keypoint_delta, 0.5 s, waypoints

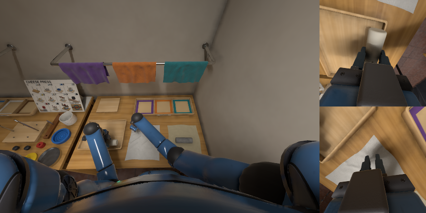R -191 798 373, -23 96 16, 49 -3 87, 18. L -372 771 249, 0 100 0, 2 0 -100, 42. Base. Camera 857, 0 80 59, 100 0 0

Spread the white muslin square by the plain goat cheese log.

R572490443519505470514504496 L504499501499501507499501492 B501500500
